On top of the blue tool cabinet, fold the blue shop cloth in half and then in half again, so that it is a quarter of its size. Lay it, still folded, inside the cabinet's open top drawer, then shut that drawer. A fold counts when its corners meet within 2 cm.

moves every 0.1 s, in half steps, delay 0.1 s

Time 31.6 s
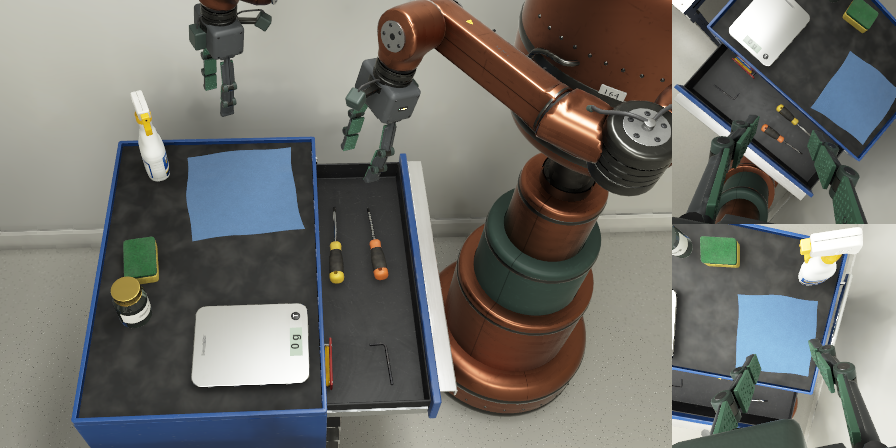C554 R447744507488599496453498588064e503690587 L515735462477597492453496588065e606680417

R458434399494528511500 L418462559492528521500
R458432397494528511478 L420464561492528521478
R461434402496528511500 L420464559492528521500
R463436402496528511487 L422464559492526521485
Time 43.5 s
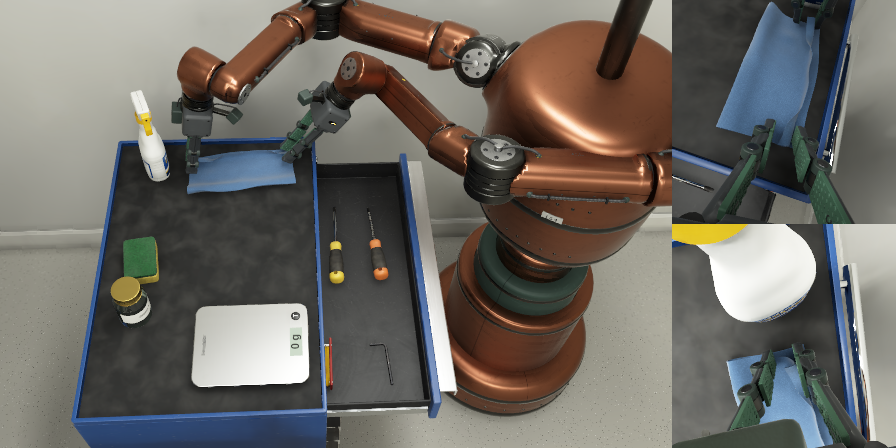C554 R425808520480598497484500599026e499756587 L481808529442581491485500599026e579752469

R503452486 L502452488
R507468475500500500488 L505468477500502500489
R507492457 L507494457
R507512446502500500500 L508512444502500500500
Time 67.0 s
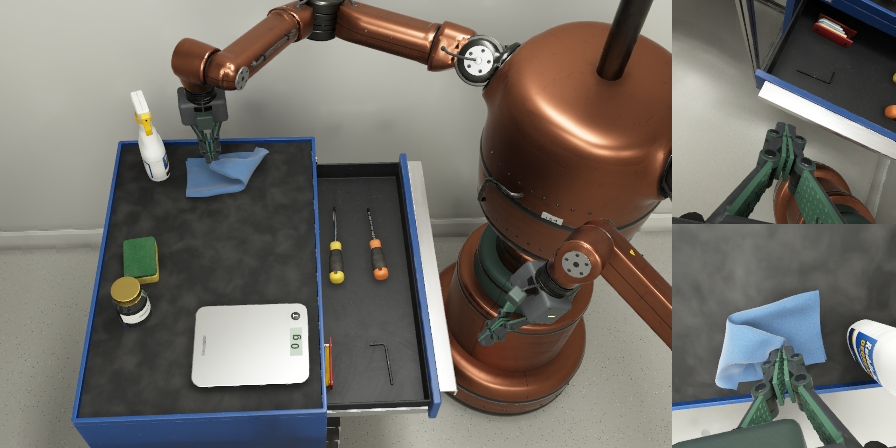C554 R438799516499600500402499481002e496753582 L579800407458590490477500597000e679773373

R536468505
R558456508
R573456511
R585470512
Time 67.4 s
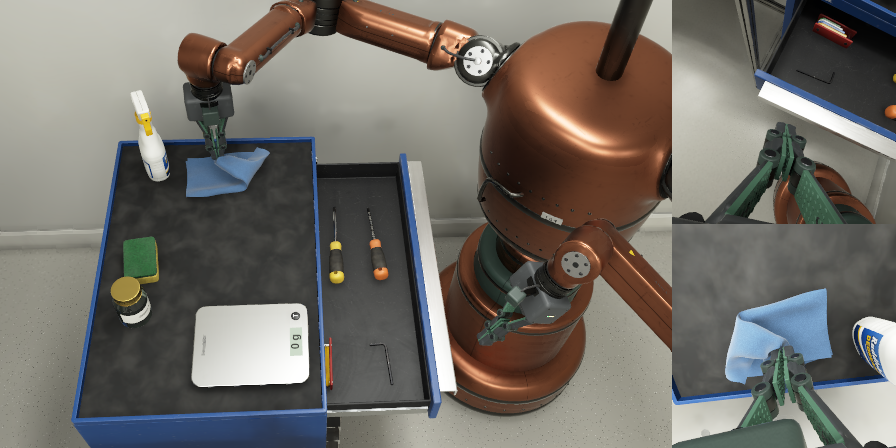C554 R442795517499600500402500481002e498750585 L579800407458590490477500597000e679774373

R593490513
R593516513
R587534512
R578550510
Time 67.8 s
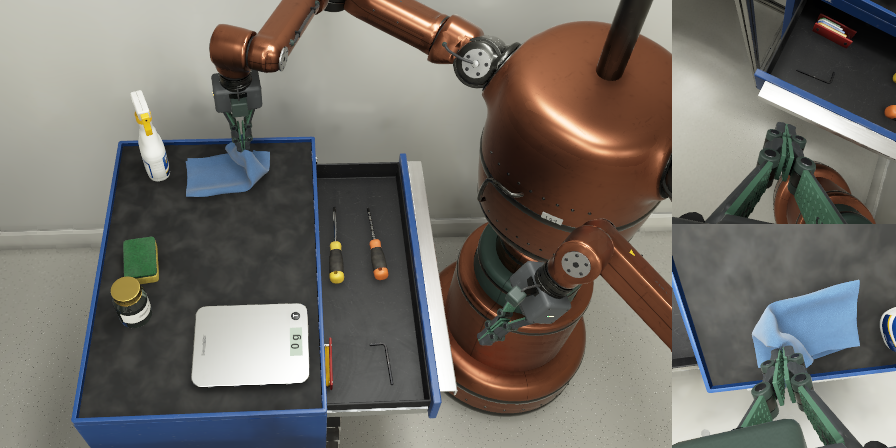C554 R457792520499600500402499481002e504740595 L579800407458590490477500597000e679774373

R568556508
R556554508
R545548507
R536540505
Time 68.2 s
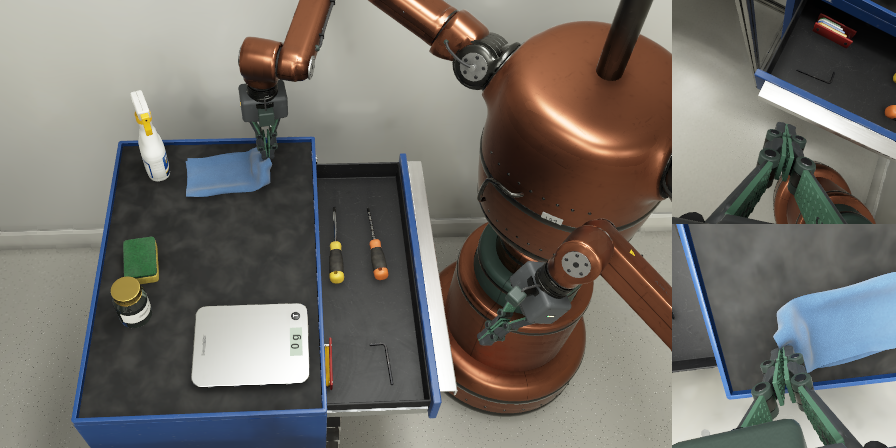C554 R469801521500600501402500481002e511729600 L579800407458590490477500597000e679774373

R528534504
R518522502
hold
hold
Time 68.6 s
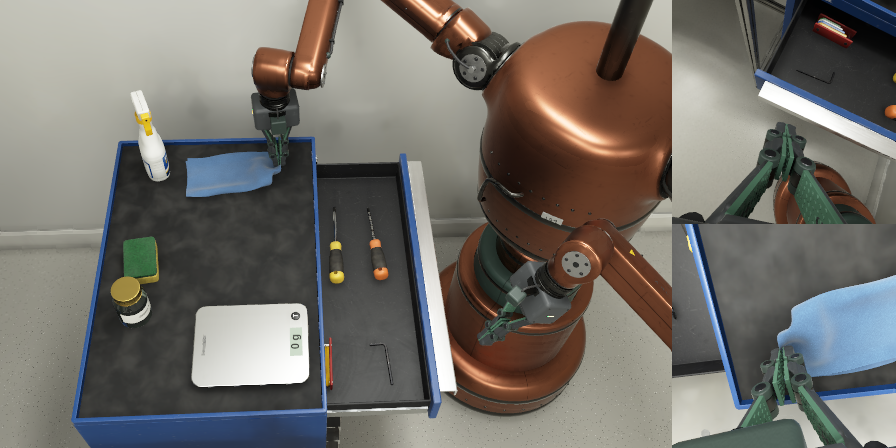C554 R475808522500600500402500481002e513725601 L579800407458590490477500597000e679774373

hold
hold
R496488499503482507500
R491474496505466515500
R487464493506452520500
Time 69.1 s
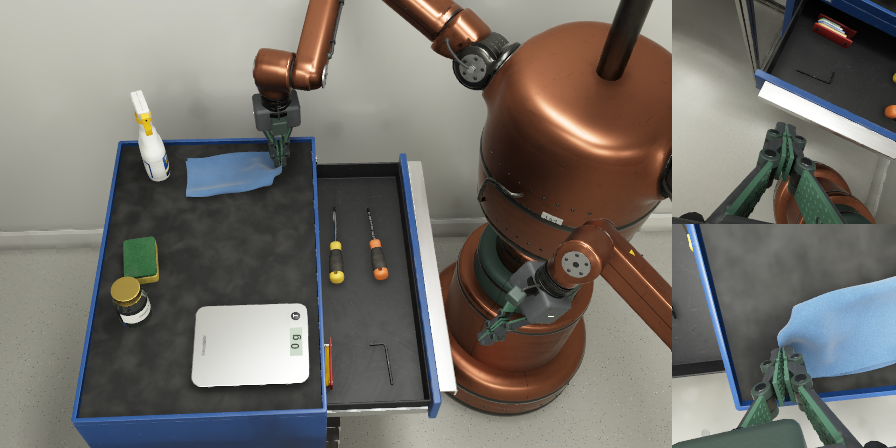C554 R475808522500600500402500479002e514724601 L579800407458590490477500597000e679774373

R485462493506450522500
R486464491506448522500
R484464490506448522500
R486464491506450522500
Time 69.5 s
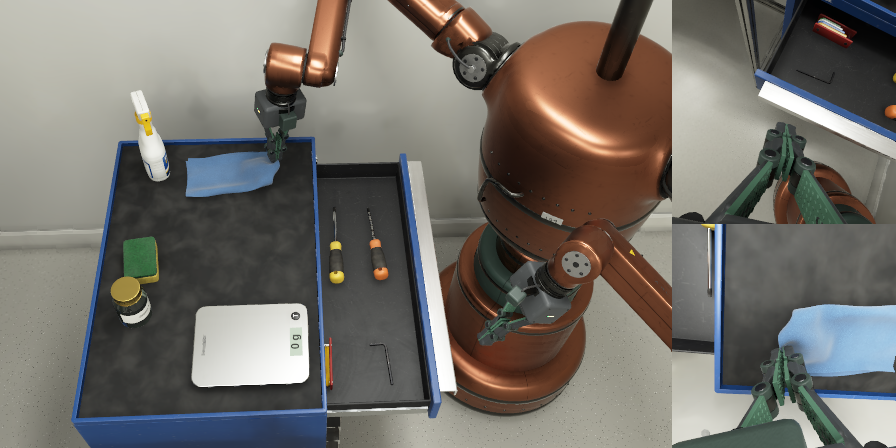C554 R472802521487599502413489452002e515721601 L579800407458590490477500597000e679774373

R486466491504454519500
R491478494503468513500
hold
hold
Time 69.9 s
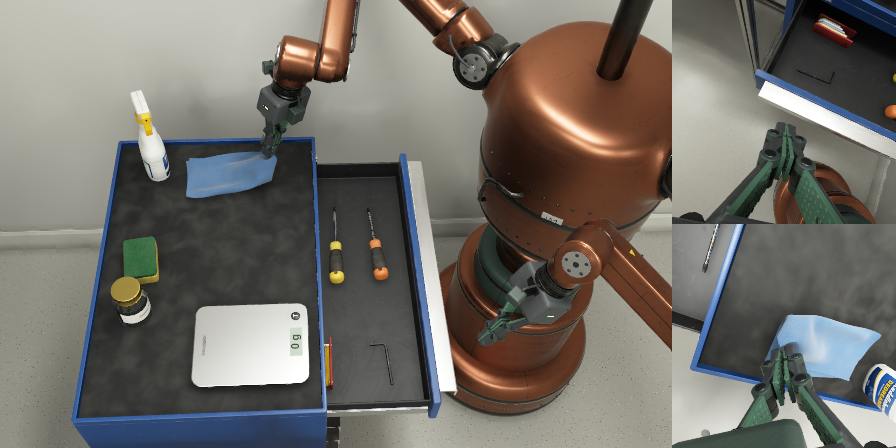C554 R470796519475597499431482430002e519715601 L579800407458590490477500597000e679774373

hold
R500498500
hold
hold
R498510502490516508500
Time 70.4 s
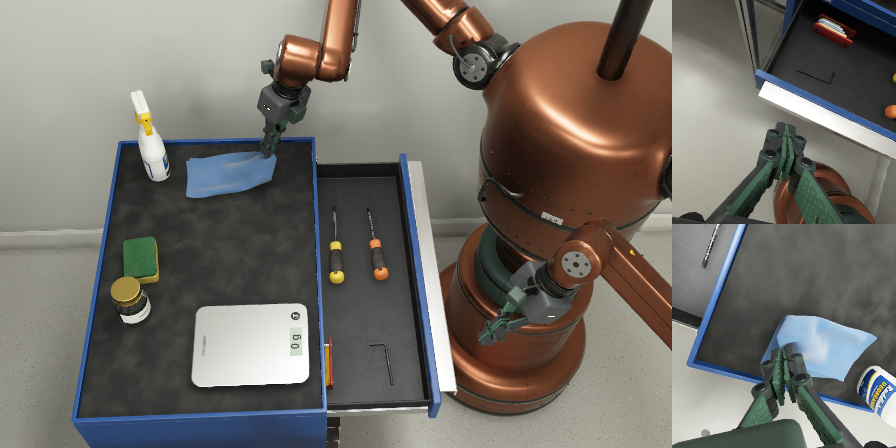C554 R470796519475597499433482428002e519714601 L579800407458590490477500597000e679774373

R495520503481534514500
R493528505474546519500
R493530503471550521500
R493530503471550521500
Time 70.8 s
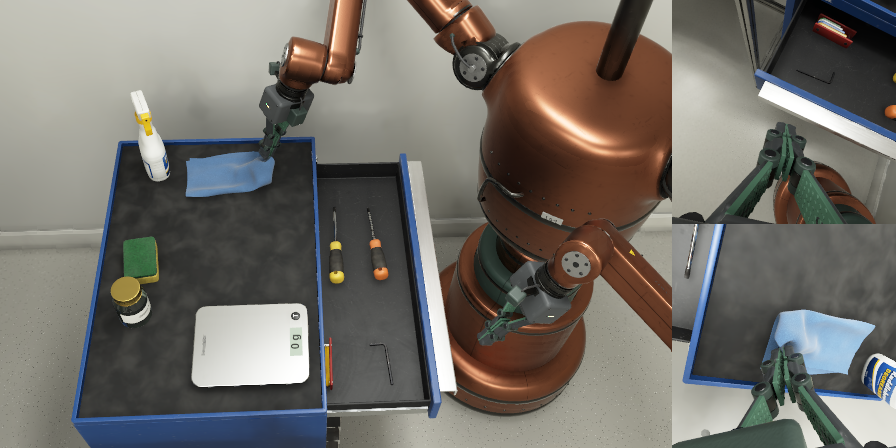C554 R469798520468595496424472441002e523709601 L579800407458590490477500597000e679774373

R493530503471550521500
R495528503474544519500
R496526501478536516500
R498524502486524509500
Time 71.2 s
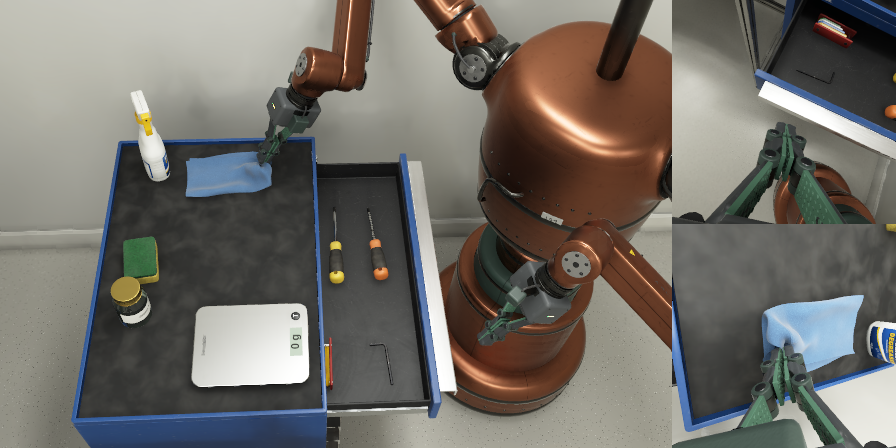C554 R467804520455589492416455471002e526706601 L579800407458590490477500597000e679774373

R498522502
R500518502
R500516500
R500512500
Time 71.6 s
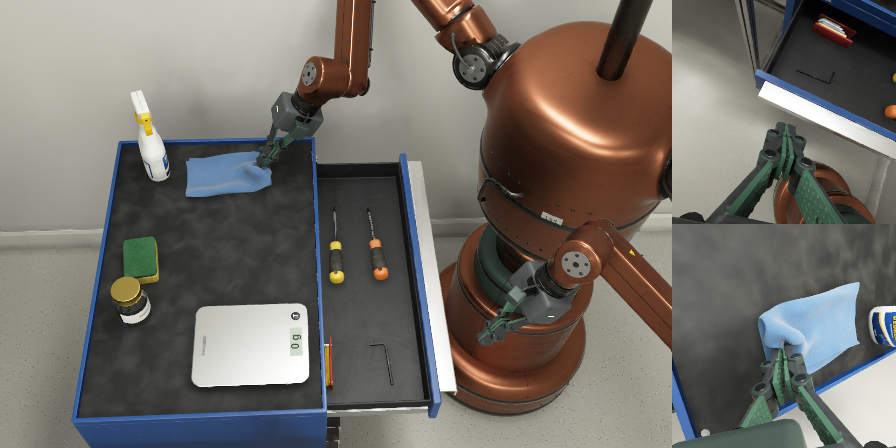C554 R467808520451587491415450483002e524708601 L579800407458590490477500597000e679774373

hold
hold
hold
R495488497503496495500
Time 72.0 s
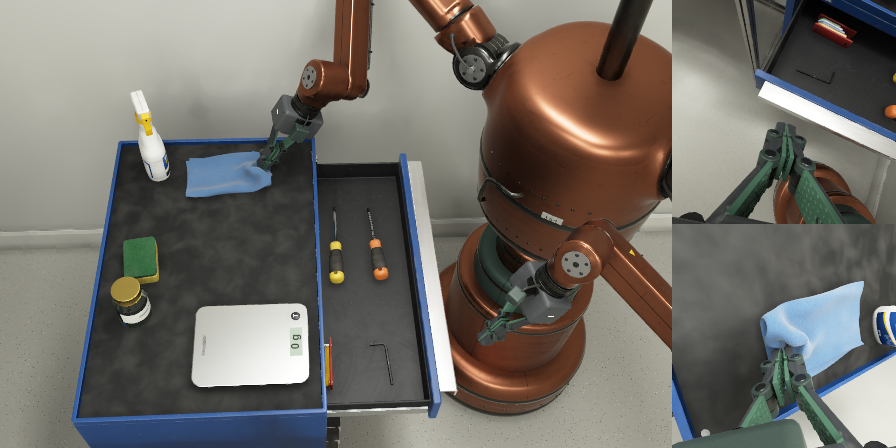C554 R467809520451587491415450483002e523710601 L579800407458590490477500597000e679774373

R487480493507490487500
R478476489510486482500
R472480486512484480500
R467488483513482478500
